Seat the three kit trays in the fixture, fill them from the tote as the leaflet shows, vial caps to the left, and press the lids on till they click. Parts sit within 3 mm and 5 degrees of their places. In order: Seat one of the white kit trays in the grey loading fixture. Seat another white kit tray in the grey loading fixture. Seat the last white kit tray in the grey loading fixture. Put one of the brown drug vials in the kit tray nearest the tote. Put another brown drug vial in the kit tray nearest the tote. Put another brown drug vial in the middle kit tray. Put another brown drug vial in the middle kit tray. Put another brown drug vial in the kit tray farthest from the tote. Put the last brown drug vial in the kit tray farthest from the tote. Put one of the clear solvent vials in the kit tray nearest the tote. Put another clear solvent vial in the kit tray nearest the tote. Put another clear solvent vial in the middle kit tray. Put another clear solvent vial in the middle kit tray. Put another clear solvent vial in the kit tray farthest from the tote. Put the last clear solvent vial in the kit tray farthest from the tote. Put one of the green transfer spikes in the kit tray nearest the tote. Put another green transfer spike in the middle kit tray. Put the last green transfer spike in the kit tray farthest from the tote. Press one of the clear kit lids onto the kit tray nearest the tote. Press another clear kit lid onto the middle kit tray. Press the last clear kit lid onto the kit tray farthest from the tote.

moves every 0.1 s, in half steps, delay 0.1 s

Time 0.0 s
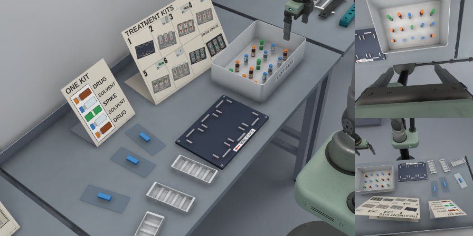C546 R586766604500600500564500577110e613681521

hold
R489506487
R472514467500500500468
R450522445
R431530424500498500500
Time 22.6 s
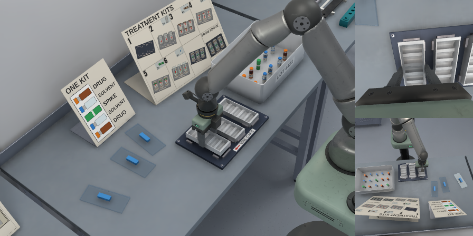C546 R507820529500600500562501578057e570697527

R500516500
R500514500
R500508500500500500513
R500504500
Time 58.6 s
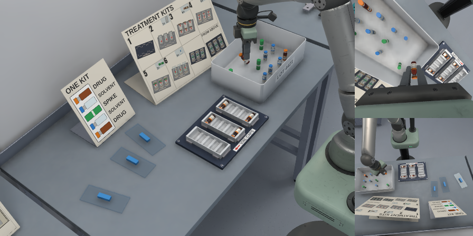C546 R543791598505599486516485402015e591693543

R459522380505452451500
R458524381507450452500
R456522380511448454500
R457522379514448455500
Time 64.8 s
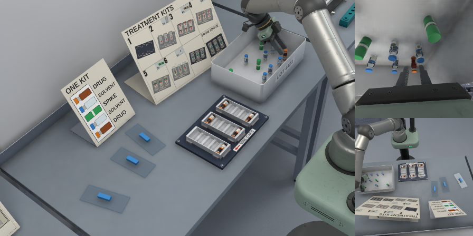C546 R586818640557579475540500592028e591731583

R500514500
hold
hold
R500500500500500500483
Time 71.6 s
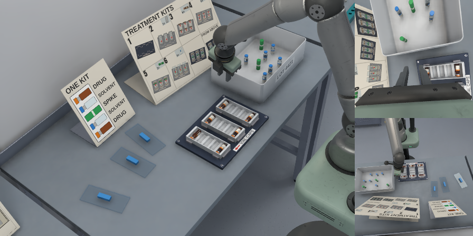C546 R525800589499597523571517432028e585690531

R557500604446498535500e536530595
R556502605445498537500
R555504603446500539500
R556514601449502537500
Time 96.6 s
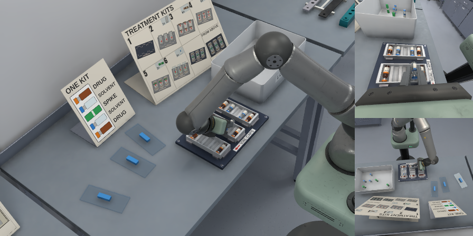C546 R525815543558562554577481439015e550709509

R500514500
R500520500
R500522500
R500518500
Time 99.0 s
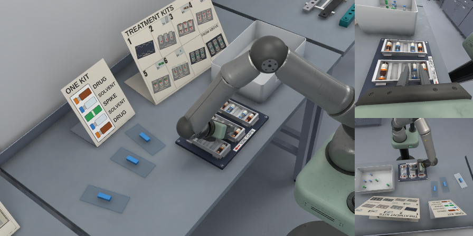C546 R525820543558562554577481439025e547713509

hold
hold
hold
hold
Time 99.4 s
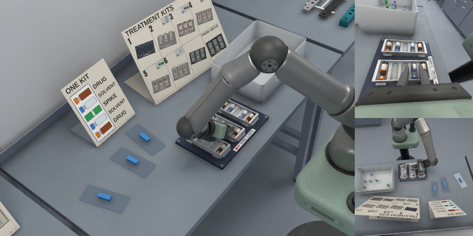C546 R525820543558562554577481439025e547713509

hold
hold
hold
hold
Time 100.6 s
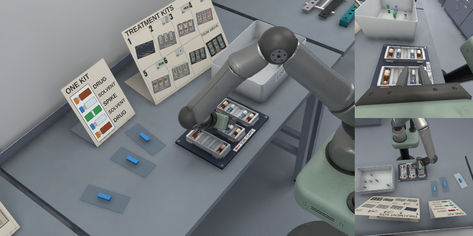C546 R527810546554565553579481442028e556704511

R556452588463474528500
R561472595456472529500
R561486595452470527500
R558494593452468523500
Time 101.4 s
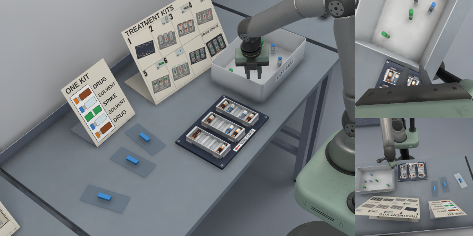C546 R551797584511599510599490489028e597685528

R559504594444464505500
R559508594444462500500
R559512594444462496500
R560520592448464491500e494616634
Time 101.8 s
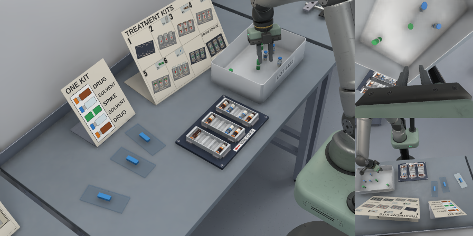C546 R564798605510595471598495519028e597697554

R561530590456468489500
R553540577469476491500
R538550558481484493500
R523550534491492495500
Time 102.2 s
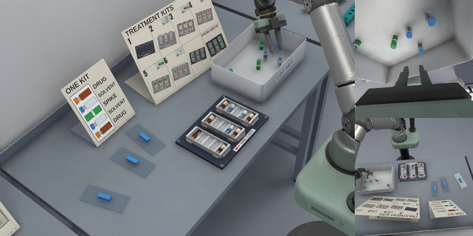C546 R577804625524580446591500541028e595723579

R511544517
R504528505501498498500
hold
hold
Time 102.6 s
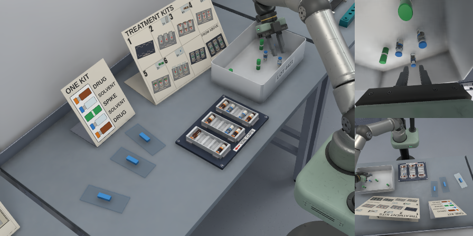C546 R580813630528578443590501544028e595733585

hold
hold
hold
R500514500
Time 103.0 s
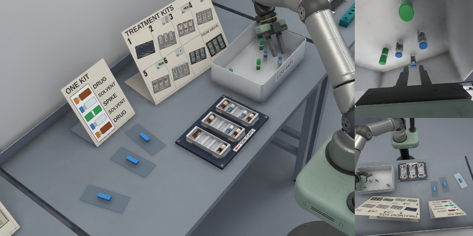C546 R580813629528578444589500545028e594733585

R498528499
R498534499
R500530500
R502522501
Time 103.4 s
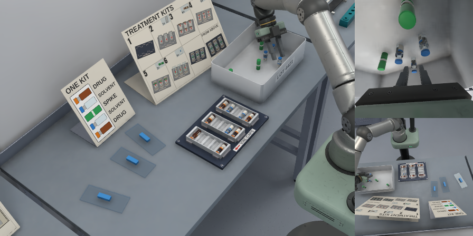C546 R580818629528578444589500545028e594735586

R500514500
hold
hold
R500500500500500500483
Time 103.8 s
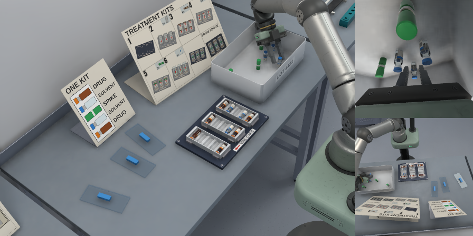C546 R580821629528578444589500545028e594737587

hold
hold
hold
hold
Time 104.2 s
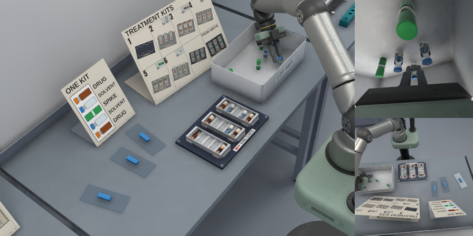C546 R580821629528578444589500545014e594737587

hold
hold
hold
hold
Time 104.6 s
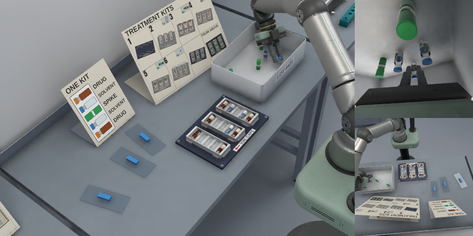C546 R580821629528578444589500545014e594737587

hold
hold
hold
hold
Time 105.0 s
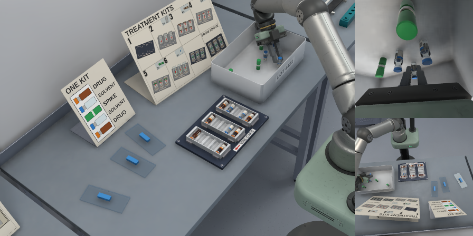C546 R580821629528578444589500545014e594737587

hold
hold
hold
hold
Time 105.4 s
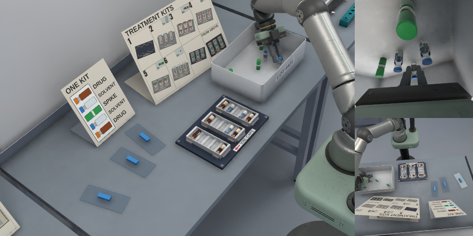C546 R580821629528578444589500545014e594737587

hold
hold
hold
hold
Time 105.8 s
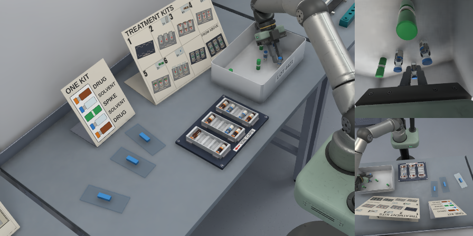C546 R580821629528578444589500545014e594737587

hold
hold
R500496500
R500472500
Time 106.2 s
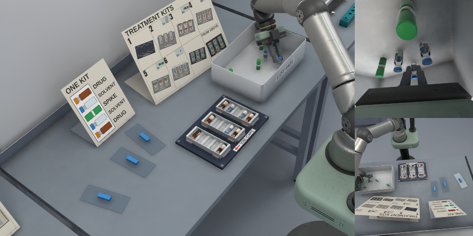C546 R580821629528578444589500545014e594737587

R496442495502502501500
R481416476509506505500
R462406456515514510500
R445418433530526516500
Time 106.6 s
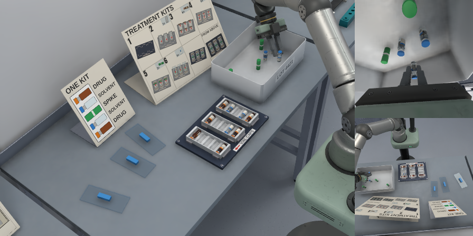C546 R578810627526580445590500543014e595728582

R431444419542534519500
R426462412548540520500
R426476412552542518500
R427486410553542514500
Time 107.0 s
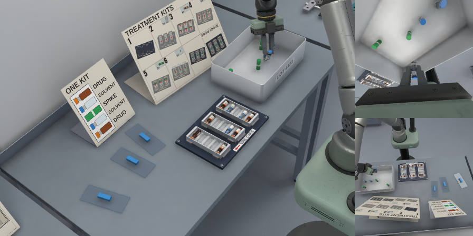C546 R564797611504595468598503521015e599700558

R429492411555542511500
R437496422549538505500
R444496430542536502500
R447498437539534498500
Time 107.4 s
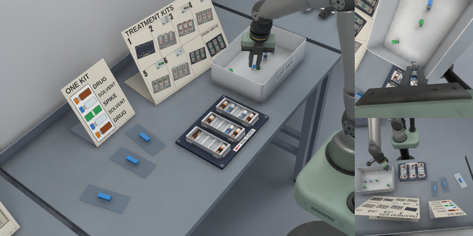C546 R549794592492599508599509492015e601685529

R449498438538532497500
R448498439536530496500
R450500440537532494500
R443506432541536490500
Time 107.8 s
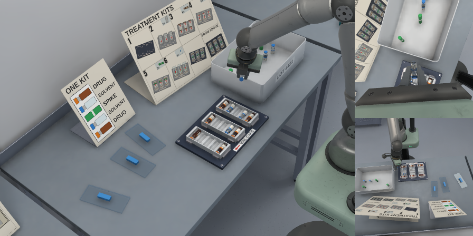C546 R538794578500593537595512471015e597683517

R435512426546540485500e395536481
R430528421547542484500e364558479
R431548419542542484500e347582470
R445564433531532487500e367588469
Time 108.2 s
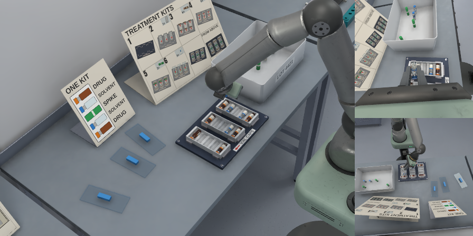C546 R524797562523575562585516450015e575691512

R465572455519518490500e403578479
R486562479507508495500
R493550492
R498530499
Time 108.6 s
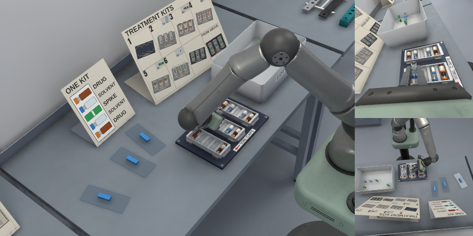C546 R516811551539562568577519439014e553707507

hold
hold
hold
hold
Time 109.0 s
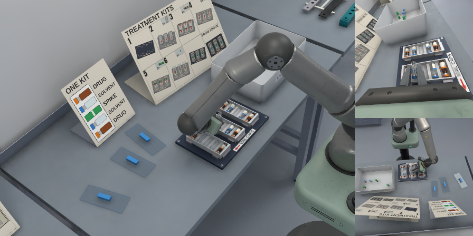C546 R515815551539562568577519439014e551709507

hold
hold
hold
R501506498
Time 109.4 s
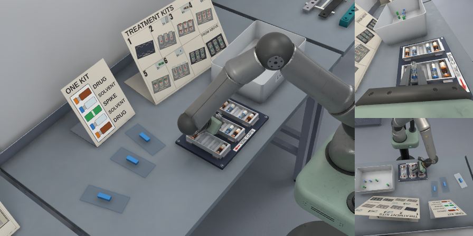C546 R515815551539562568577519439014e551709507

R501512498502500501500
R500518500
R500520500
R500518500
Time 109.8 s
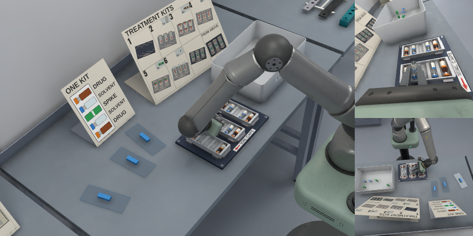C546 R516817551538562569577519439014e549710507

R500512500500500500510
R500506500
hold
hold
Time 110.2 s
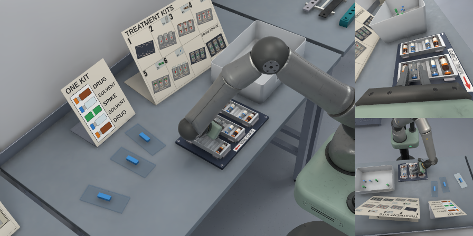C546 R516820551538562569577519439024e548712507

hold
hold
hold
hold
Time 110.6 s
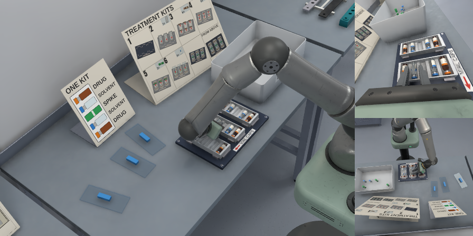C546 R516820551538562569577519439024e548712507

hold
hold
hold
hold
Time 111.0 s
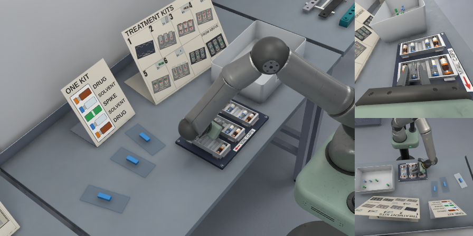C546 R516820551538562569577519439024e548712507

hold
hold
hold
hold
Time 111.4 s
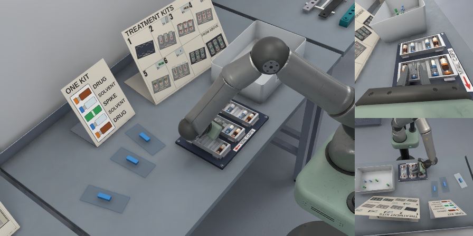C546 R516820551538562569577519439024e548712507

hold
hold
hold
hold
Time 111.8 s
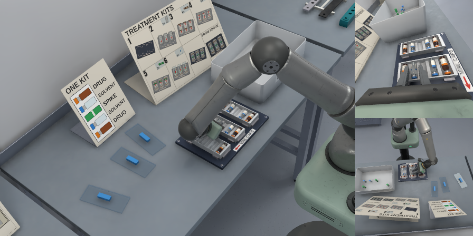C546 R516820551538562569577519439024e548712507

hold
hold
hold
hold
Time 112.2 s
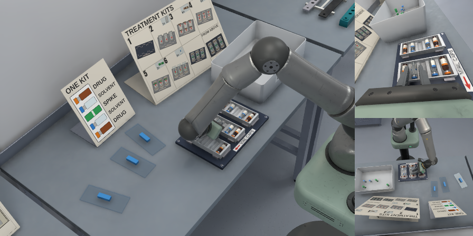C546 R516820551538562569577519439024e548712507

hold
hold
hold
hold
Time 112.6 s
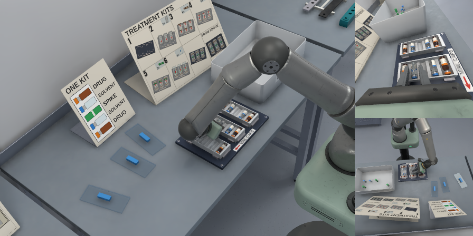C546 R516820551538562569577519439024e548712507

hold
hold
R501474503
R504444509497496501504
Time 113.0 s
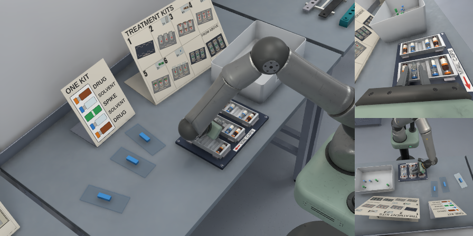C546 R516820551538562569577519439024e548712507

R517422529490478506500
R528418551482460509500
R536434566473442509500
R537458569467432508500
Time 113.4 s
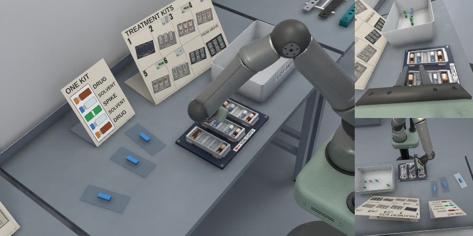C546 R519805557525568569585518451028e564698509

R534476560466434505500
R529486553468440501500
R523490548471446499500
R519494541477454497500
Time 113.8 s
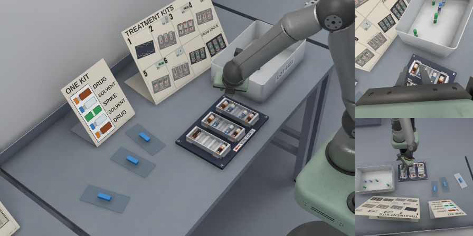C546 R526799570491584553599514493028e590685515

R517496536482460495500
R518498534483462493500
R520498535481460493500
R520500540480456490500
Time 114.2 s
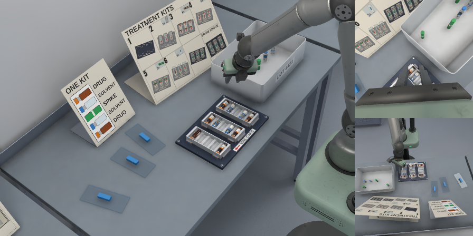C546 R530797579480591535597512523028e598683521

R519502541479452489500
R523502543478448486500
R530502551477440479500e513528588
R535502559475430474500e505540599
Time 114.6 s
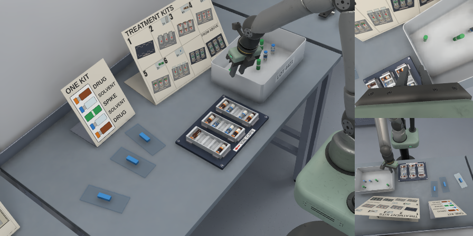C546 R535797588480597513584510553028e602686534

R537502564475426469500
R536502561482428466500
R538502560488428462500
R540504561493428462500
